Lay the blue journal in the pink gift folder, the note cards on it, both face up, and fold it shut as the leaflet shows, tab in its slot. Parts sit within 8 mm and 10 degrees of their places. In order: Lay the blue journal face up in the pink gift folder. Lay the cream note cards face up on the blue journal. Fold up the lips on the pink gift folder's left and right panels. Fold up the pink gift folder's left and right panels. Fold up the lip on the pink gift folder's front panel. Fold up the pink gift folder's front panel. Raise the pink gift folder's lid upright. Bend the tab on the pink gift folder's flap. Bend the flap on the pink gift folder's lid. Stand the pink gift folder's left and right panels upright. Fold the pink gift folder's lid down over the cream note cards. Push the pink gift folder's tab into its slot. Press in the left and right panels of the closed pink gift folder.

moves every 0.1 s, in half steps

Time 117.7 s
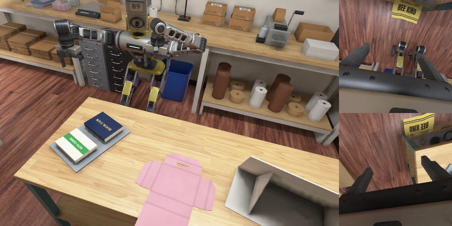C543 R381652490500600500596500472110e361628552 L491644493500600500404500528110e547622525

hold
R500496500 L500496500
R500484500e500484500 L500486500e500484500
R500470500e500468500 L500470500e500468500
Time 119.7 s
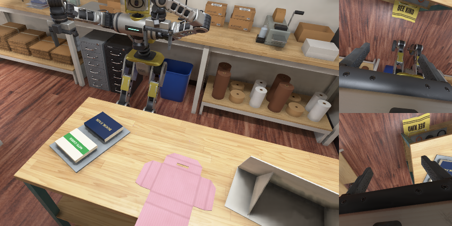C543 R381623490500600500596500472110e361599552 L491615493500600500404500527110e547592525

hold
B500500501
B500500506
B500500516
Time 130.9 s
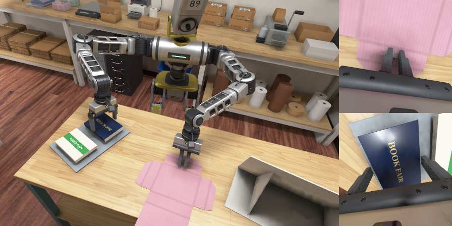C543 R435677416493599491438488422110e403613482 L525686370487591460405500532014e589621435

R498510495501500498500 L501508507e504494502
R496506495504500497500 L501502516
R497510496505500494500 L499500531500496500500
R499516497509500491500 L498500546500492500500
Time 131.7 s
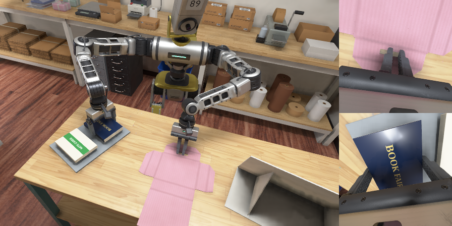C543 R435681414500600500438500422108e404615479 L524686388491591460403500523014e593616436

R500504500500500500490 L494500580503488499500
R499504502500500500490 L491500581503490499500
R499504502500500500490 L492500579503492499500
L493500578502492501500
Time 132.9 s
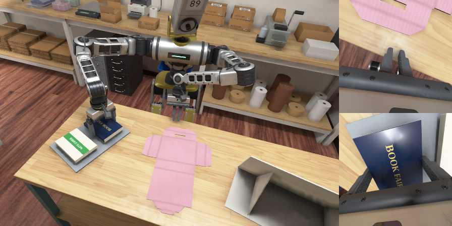C543 R435681414500600500438500422108e404615479 L520686439498592462400500506014e585611436

L496502547
L496502529502498501500
L498502512
hold
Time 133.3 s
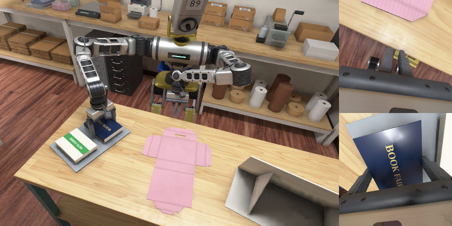C543 R435681414500600500438500422108e404615479 L519687445498593463400500504014e581611435

L500500500
hold
R500500500 L501496498
R498480499 L505480498
R500456500 L513460496
R509432496500498500500 L526442489503502499500
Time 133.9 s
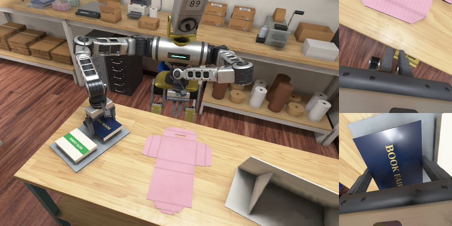C543 R435677414500600500438500422108e404614479 L521682444498593463400500504014e584609436

R523424491500496500500 L539436477505506498508
R547436484500492500500 L554446461509512496500
R568458481500490500500 L567460449513516496514
R586484477500486500500e545476453 L572470440516518495500
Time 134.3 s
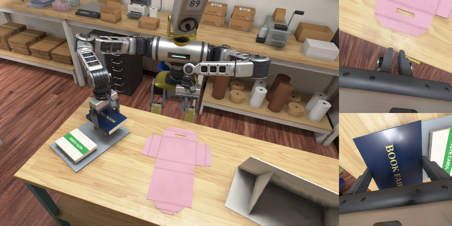C543 R444664412500600500442500419108e409609475 L532671437497595469401501512014e603605442

R599500475500484500500e553484446 L574476437516520495520
R605508471500482500500e560494441 L575478438516522495500
R608510470500482500500e564502441 L577476439517522493508
R608512470500482500500e573500443 L577474439517522493500
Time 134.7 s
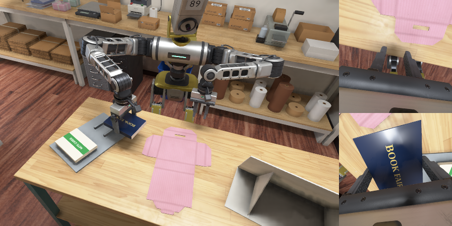C543 R466666406500600501453501412108e422607463 L548665424497598482404502527039e620608450

R606514470498480499500 L578474437516522495506
R608514470498480499500 L573474439516520495500
R609512473500482500500 L566476442514518494504
R608510470500482500500 L556480453512516495500
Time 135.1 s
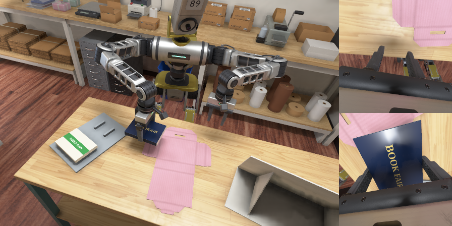C543 R489669400500600501466501406108e440609452 L563660411498600494409501541049e625610454

R605510467498482499500 L545486465509512496500e497492501
R602508469498482499500 L531492475506508497500
R597504474498484499500 L520494483504506497500
R584502478498486499500 L511498492
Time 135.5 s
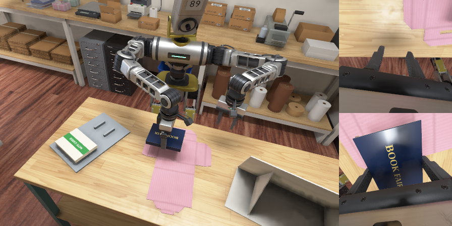C543 R511671394500600501478501402108e462613446 L571658405500600500412500548049e624609454

R567504481500488500500
R543502486500492500500
R527500492
R513498496498498499500
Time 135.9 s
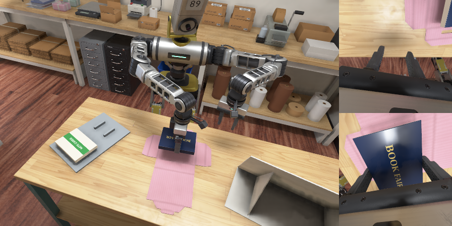C543 R522671391500600501484501401108e475616446 L572658405500600500412500548049e624609454

R504498500
hold
hold
R500518500
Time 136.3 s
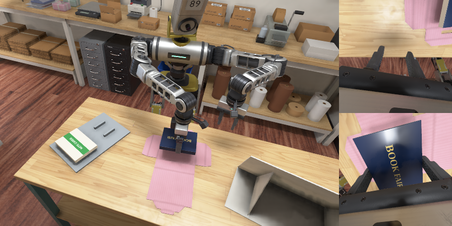C543 R522671391501600500485500401108e476616446 L571658405500600500412500548049e624609454

R501538498
R498552499499500502500
R497552501
R499542502
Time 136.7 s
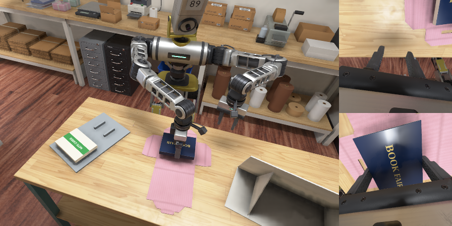C543 R522681391500600500485500401108e475621446 L571658405500600500412500548049e624609454

R500528500
R500518500
R499512502500500500514
R499506502
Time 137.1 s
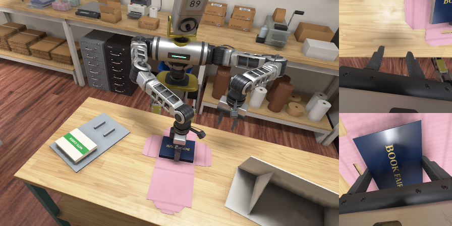C543 R522686391500600500485500401110e475623445 L571658405500600500412500548049e624609454

hold
hold
hold
hold
R501478498
